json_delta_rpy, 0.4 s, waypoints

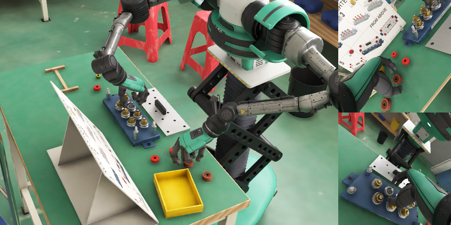R 449 -21 59, 0 0 -100, -100 0 0, 40, tips 15 19 125, 24 74 125, 6 74 125, -10 41 62, -22 40 56. L 393 280 24, 0 0 -100, -94 34 0, 49, tips 15 -15 124, 24 -80 125, 6 -78 125, -10 -40 62, -21 -39 56. Base. Camera 997 1160 1053, -40 -67 -62, -88 48 5

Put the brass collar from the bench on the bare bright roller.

{"right": {"position": {"x": -0.2, "y": -26.7, "z": 50.8}, "rotation": {"roll": -0.3, "pitch": 0.2, "yaw": -8.6}, "grip": 0.43, "thumb": {"thumb_x": 0.1, "thumb_y": -0.2, "thumb_z": 0.0}, "index": {"index_x": 0.0, "index_y": 0.1, "index_z": 0.0}, "middle": {"middle_x": 1.0, "middle_y": 1.1, "middle_z": 0.0}, "ring": {"ring_x": 0.0, "ring_y": 0.3, "ring_z": 2.6}, "little": {"little_x": 0.0, "little_y": 0.0, "little_z": 2.0}}, "left": {"position": {"x": 3.1, "y": -13.6, "z": 43.9}, "rotation": {"roll": 0.1, "pitch": 0.0, "yaw": -0.2}, "grip": 0.43, "thumb": {"thumb_x": 0.0, "thumb_y": -4.0, "thumb_z": 0.0}, "index": {"index_x": 0.0, "index_y": 5.1, "index_z": 0.0}, "middle": {"middle_x": 0.0, "middle_y": 2.5, "middle_z": 0.0}, "ring": {"ring_x": 0.0, "ring_y": 0.4, "ring_z": 3.5}, "little": {"little_x": 0.0, "little_y": 0.0, "little_z": 2.0}}, "base": {"forward": 0.0, "left": -0.1, "turn_left": 0.0}}
